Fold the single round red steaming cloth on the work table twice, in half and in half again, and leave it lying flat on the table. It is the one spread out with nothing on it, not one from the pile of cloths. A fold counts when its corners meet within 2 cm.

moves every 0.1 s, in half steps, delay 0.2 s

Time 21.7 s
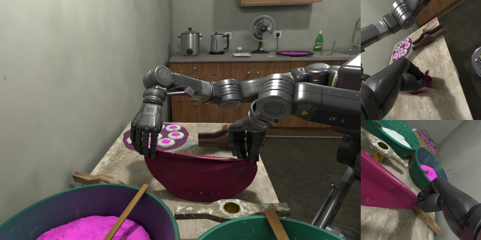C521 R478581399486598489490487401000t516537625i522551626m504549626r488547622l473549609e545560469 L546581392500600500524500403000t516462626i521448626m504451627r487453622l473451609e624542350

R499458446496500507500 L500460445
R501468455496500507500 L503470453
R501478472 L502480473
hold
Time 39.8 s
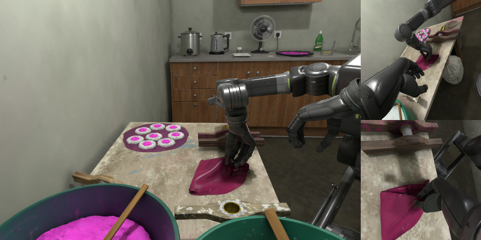C521 R541606425467589469571545554000t516537625i522551626m504548626r488547622l473549609e550564497 L578569381496600507570508429027t515474625i521432626m504433625r488432621l473430609e660527315

R522512518509462497500e498484504
R518508513509460497500e497486500
R517506512507462499500e499494499
R511502506506476500500
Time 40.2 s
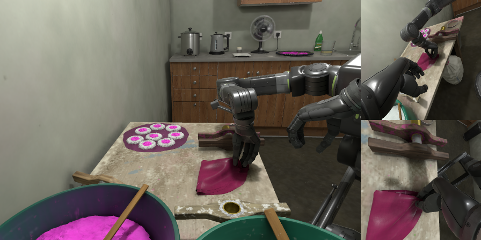C521 R548610431478592467552540575000t516537625i522551626m504548626r488547622l473549609e551562500 L578569381496600507570508429027t515474625i521432626m504433625r488432621l473430609e660527315

hold
hold
hold
R508496503
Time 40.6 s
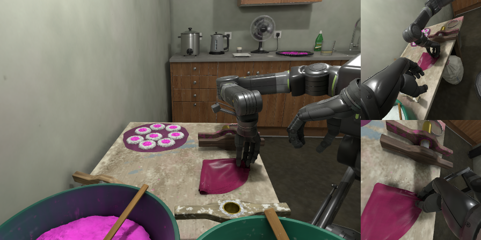C521 R550611432484593467541537583000t516537625i522551626m504548626r488547622l473549609e551562500 L578569381496600507570508429027t515474625i521432626m504433625r488432621l473430609e660527315

R514494506
R517496506
R514500506
R511502503
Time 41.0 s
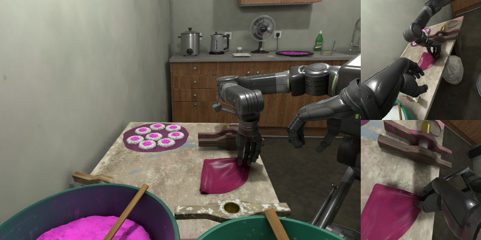C521 R551611432483593467541537583000t516537625i522551626m504548626r488547622l473549609e551562500 L578569381496600507570508429027t515474625i521432626m504433625r488432621l473430609e660527315

hold
R503498500
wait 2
Rt500510497i499493498l499501500
Rt500504498i500500499m500504499r499507500l498507501
Rt499495499i500513501m500513500r499517502l499514501
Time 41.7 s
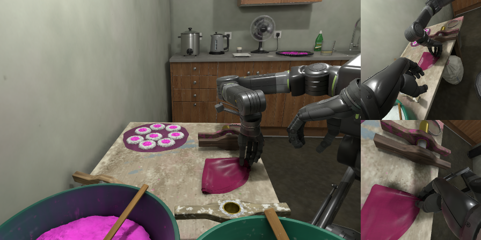C521 R553611433483593467541537583000t516537625i522551626m504548626r488547622l473549609e551562501 L578569381496600507570508429027t515474625i521432626m504433625r488432621l473430609e660527315

Rt499491499i499510499m500516500r500517500l500516500
Rt500490500i499514500m500514500r501512500l501512500
Ri500507499r501505498l501506499
Rr500502499l501504499
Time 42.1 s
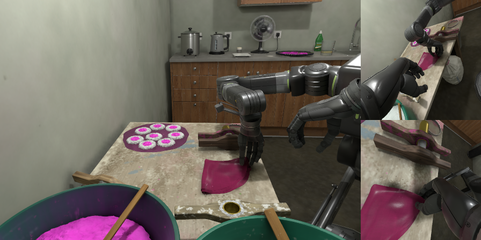C521 R553611433483593467541537583017t515530624i521561625m504563626r487564622l472565610e551562501 L578569381496600507570508429027t515474625i521432626m504433625r488432621l473430609e660527315

Ri500501500
R500492500
R497480506497500500500
R493466507496500501500
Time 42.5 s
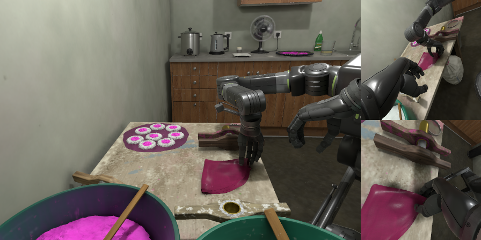C521 R553611433483593467541537583023t515528624i521566625m504566625r487566621l473568609e551562501 L578569381496600507570508429027t515474625i521432626m504433625r488432621l473430609e660527315

R493458501494500503500
R495458491m500499500e494476494
R496464479499500501500e489472480
R499478470e487476471
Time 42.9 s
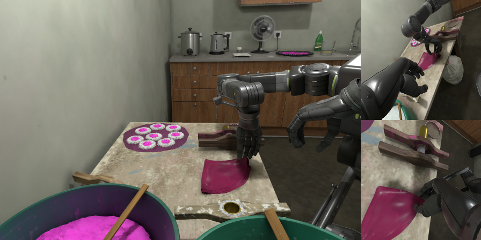C521 R551604433483592464541540582023t515527624i521566625m504566625r487566621l473569609e551559502 L578569381496600507570508429027t515474625i521432626m504433625r488432621l473430609e660527315

R501506475e491488479
R500528489
R501532501
R505530511
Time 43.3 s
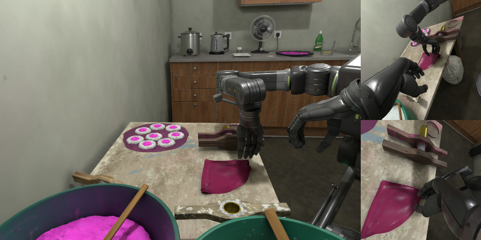C521 R550603429482592464541540582023t515527624i521566625m504565625r487566621l473569609e549556499 L578569380496600507570508429027t515474625i521432626m504433625r488432621l473430609e660527315

R505524514
R505520514
R503518511
R503514509
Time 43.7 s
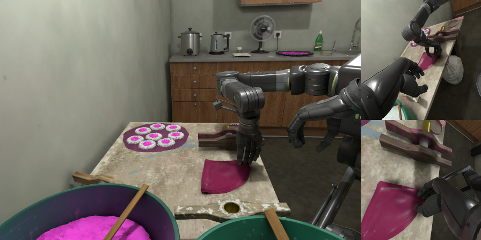C521 R550609431482591464541540582023t515527624i521566625m504565625r487566621l473569609e550558500 L578569381496600507570508429027t515474625i521432626m504433625r488432621l473430609e660527315

hold
hold
hold
R501478499
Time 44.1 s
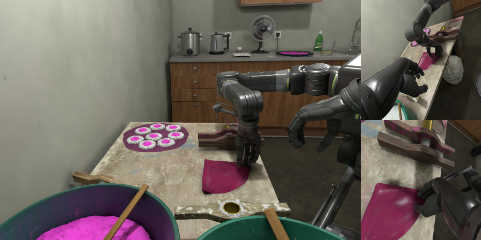C521 R550612432482591464541540582023t515527624i521566625m504565625r487566621l473569609e551558502 L578569381496600507570508429027t515474625i521432626m504433625r488432621l473430609e660527315

R501458499
R504440504499504501500
R507432513499510501500
R508430526499514501500
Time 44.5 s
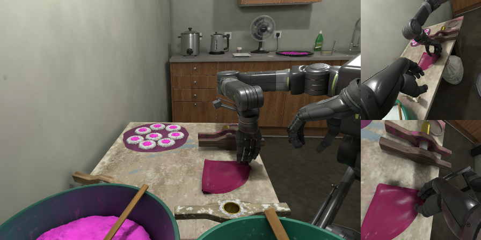C521 R550607432482591464541541582023t515527624i521566625m504565625r487566621l473569609e551557502 L578569381496600507570508429027t515474625i521432626m504433625r488432621l473430609e660527315

R508432534499516501500
R510434540499516501500
R512436544499516501500
R512438544499514501500
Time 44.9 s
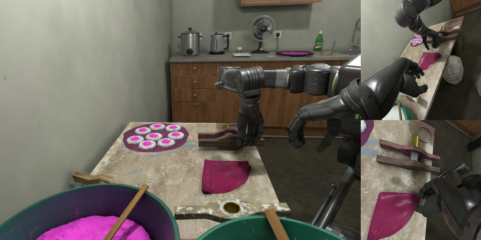C521 R551593438478591464548542577023t515527624i521566625m504565625r487566621l473569609e552553506 L578569381496600507570508429027t515474625i521432626m504433625r488432621l473430609e660527315

R510442543499514501500
R509464527
R505484511
R503496500500500500500
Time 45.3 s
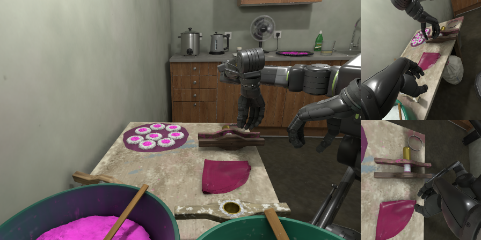C521 R553581446473590466555544571023t515527624i521566625m504565625r487566621l473569609e556549513 L578569381496600507570508429027t515474625i521432626m504433625r488432621l473430609e660527315

hold
hold
hold
R502514479500496500500e491500484
R500530459500490500500e483500467
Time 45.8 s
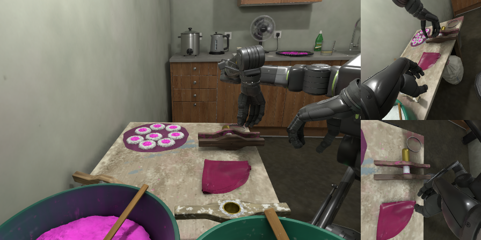C521 R553580447473590466556544571023t515527624i521566625m504565625r487566621l473569609e557549515 L578569381496600507570508429027t515474625i521432626m504433625r488432621l473430609e660527315

R500540448503488500500e476508457
R501542449503486500500
R503544451501486499500
R501546452501484499500
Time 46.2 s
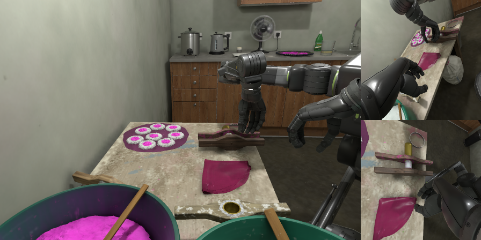C521 R553586440475590465552543574023t515527624i521566625m504565625r487566621l473569609e554549509 L578569381496600507570508429027t515474625i521432626m504433625r488432621l473430609e660527315

R500552456501484499500
R500556462501486499500
R502556473500492500500
R502554484
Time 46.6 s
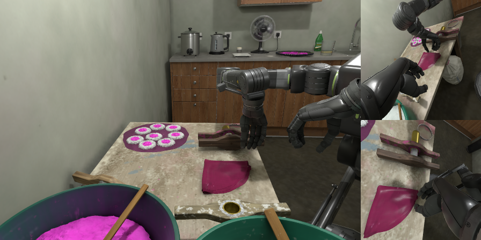C521 R553598430481591464543541580023t515527624i521566625m504565625r487566621l473569609e549555498 L578569381496600507570508429027t515474625i521432626m504433625r488432621l473430609e660527315

R502544493
R501536499
R503526500
R503520503
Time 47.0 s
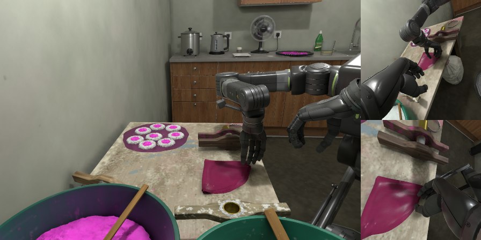C521 R552607427482591464541541582023t515527624i521566625m504565625r487566621l473569609e549558497 L578569381496600507570508429027t515474625i521432626m504433625r488432621l473430609e660527315

R503510503
R503502506
R503498506
R503498506
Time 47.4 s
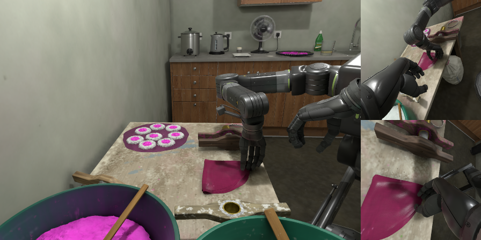C521 R553612427482591463541541581023t515527624i521566625m504565625r487566621l473569609e549560497 L578569381496600507570508429027t515474625i521432626m504433625r488432621l473430609e660527315

hold
hold
hold
R504476502
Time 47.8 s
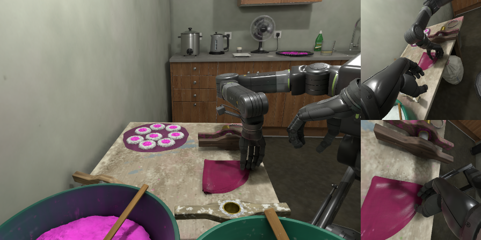C521 R553612428482591463541541581023t515527624i521566625m504565625r487566621l473569609e550560498 L578569381496600507570508429027t515474625i521432626m504433625r488432621l473430609e660527315

R503454503t500498500i500503500m500503500r500503500l500503500
R503436511499504501500t500492500i500509500m500509500r500509500l500508500
R502430520499508501500t500487500i500514500m500514500r500512500l500511500
R503428533499514501500t500483500i500517500m500517500r500514501l500516500
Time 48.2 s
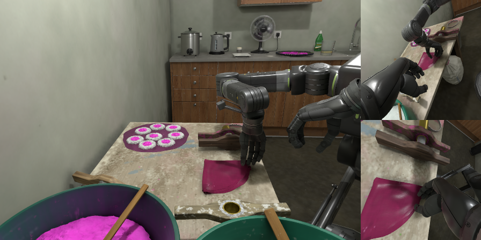C521 R553607428482591463541541581025t515527624i521567625m504567625r487568621l473570609e549558498 L578569381496600507570508429027t515474625i521432626m504433625r488432621l473430609e660527315

R504432543499516501500r500512500
R506434550499516501500e518470549
R504436551499514501500
R504438554499514501500l500501500
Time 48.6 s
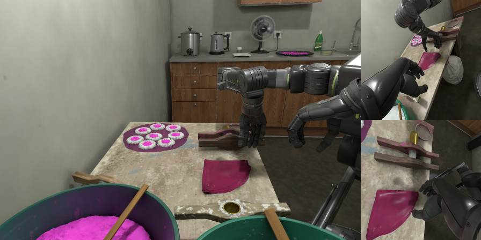C521 R553593436477590464548543576059t515510625i521585625m504584625r487584622l473587609e551553504 L578569381496600507570508429027t515474625i521432626m504433625r488432621l473430609e660527315

R503444552499514501500
R503464535
hold
hold
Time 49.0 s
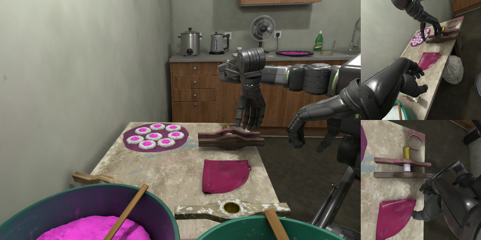C521 R553581446473590465555544571062t515508624i521586625m504585625r487586621l472588609e556548514 L578569381496600507570508429027t515474625i521432626m504433625r488432621l473430609e660527315

hold
hold
R498512480501496499500
R493526460501490499500
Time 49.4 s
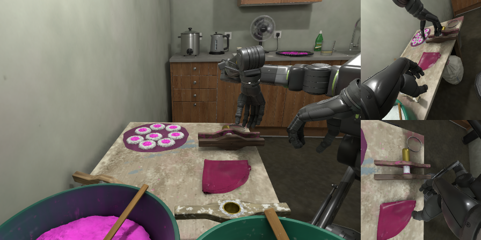C521 R553581447473590465555544571062t515508624i521586625m504585625r487586621l472588609e557548515 L578569381496600507570508429027t515474625i521432626m504433625r488432621l473430609e660527315

R492538447501486499500
R490542449503484500500 L501498499
R491546450503482500500
R493548457501482499500
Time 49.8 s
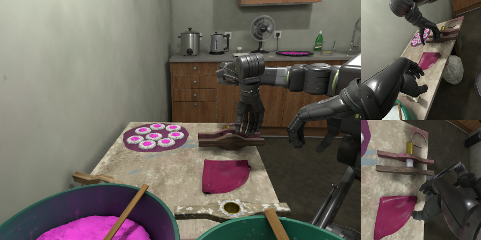C521 R552587439477591465551542575062t515508624i521586625m504585625r487586621l472588609e554550509 L578569381496600507570508429027t515474625i521432626m504433625r488432621l473430609e660527315

R495554469501486499500
R498558480501490499500e495516486
R500552492
R501542499
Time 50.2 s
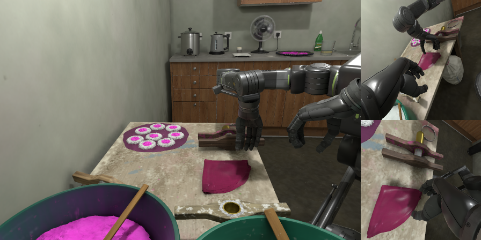C521 R550600431482592464542540581062t515508624i521586625m504585625r487586621l472588609e550555500 L578569381496600507570508429027t515474625i521432626m504433625r488432621l473430609e660527316

R504534502
R507528502
R506522500
R504518499
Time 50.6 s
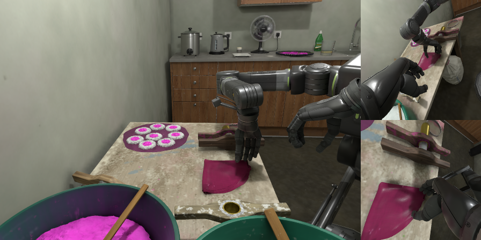C521 R550608431482592464541540582062t515508624i521586625m504585625r487586621l472588609e550557501 L578569381496600507570508429027t515474625i521432626m504433625r488432621l473430609e660527315

R506512500
R508504500
R510498499
R511496497
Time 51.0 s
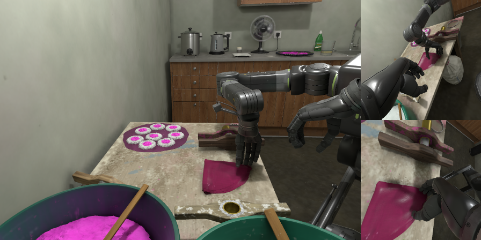C521 R550611431482592464541540582062t515508624i521586625m504585625r487586621l472588609e550558501 L578569381496600507570508429027t515474625i521432626m504433625r488432621l473430609e660527315

hold
hold
hold
R503480500
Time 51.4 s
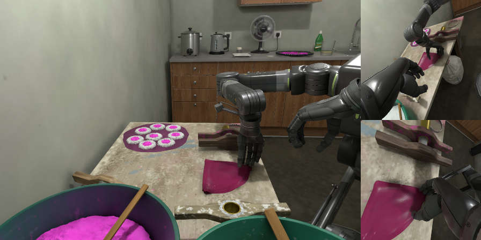C521 R552611430482592464541540582062t515508624i521586625m504585625r487586621l472588609e550559501 L578569381496600507570508429027t515474625i521432626m504433625r488432621l473430609e660527315

R503460500
R504442504499502501500
R505436514499508501500
R505432526499512501500
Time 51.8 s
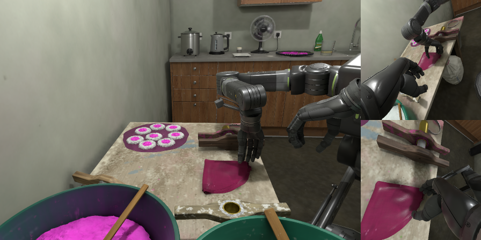C521 R552604431482591464542541581062t515508624i521586625m504585625r487586621l472588609e550557501 L578569381496600507570508429027t515474625i521432626m504433625r488432621l473430609e660527315

R505432537499516501500
R506434544499516501500
R507440548497516503500
R509442550497514503500
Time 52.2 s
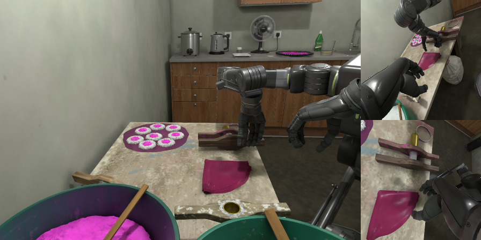C521 R553591438477591464549542576062t515508624i521586625m504585625r487586621l472588609e553552507 L578569381496600507570508429027t515474625i521432626m504433625r488432621l473430609e660527315

R507446548499514501500
R505464528
R503484511500504500500
hold
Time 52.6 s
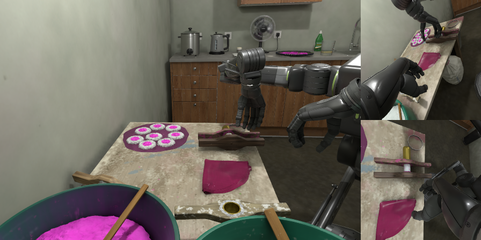C521 R553581446473590465555544571062t515508624i521586625m504585625r487586621l472588609e556549514 L578569381496600507570508429027t515474625i521432626m504433625r488432621l473430609e660527315

hold
hold
hold
hold
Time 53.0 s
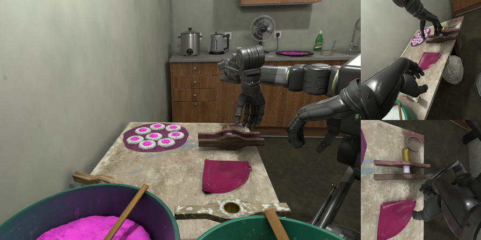C521 R553581447473590465556544570062t515508624i521586625m504585625r487586621l472588609e557549515 L578569381496600507570508429027t515474625i521432626m504433625r488432621l473430609e660527315

hold
hold
hold
hold
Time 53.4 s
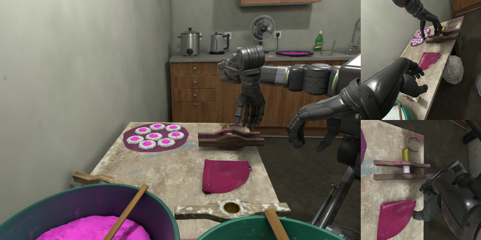C521 R553581447473590465556544571062t515508624i521586625m504585625r487586621l472588609e557549515 L578569381496600507570508429027t515474625i521432626m504433625r488432621l473430609e660527315

hold
hold
hold
hold
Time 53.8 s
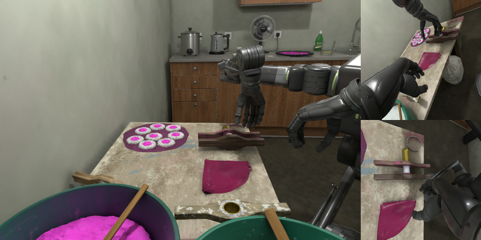C521 R553581447473590465556544571062t515508624i521586625m504585625r487586621l472588609e557549515 L578569381496600507570508429027t515474625i521432626m504433625r488432621l473430609e660527315

done
